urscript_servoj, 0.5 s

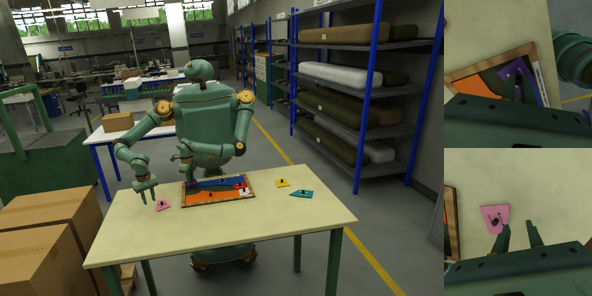R joints 41 58 -45 104 101 -112 43, 427 -353 59, -1 0 -100, 48 -87 0, 34. L joints 50 -14 -81 89 93 -133 18, 271 -145 48, -1 -1 -100, -83 56 0, 13. Torso joints 369. Base. Camera 1559 -68 768, -92 9 -39, 13 99 -9
servoj([0.7151, 1.0169, -0.7865, 1.8221, 1.7628, -1.9549, 0.7420]) # right
rq_move(177) # right
servoj([0.8711, -0.2377, -1.4122, 1.5598, 1.6273, -2.3248, 0.3146]) # left
rq_move(225) # left
set_torso([0.369])
set_base([0.000, 0.000, 0.0000])

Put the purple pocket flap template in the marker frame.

servoj([0.7140, 1.0168, -0.7863, 1.8216, 1.7620, -1.9539, 0.7411]) # right
servoj([0.8372, -0.2365, -1.4040, 1.5424, 1.5745, -2.3115, 0.0639]) # left
rq_move(255) # left
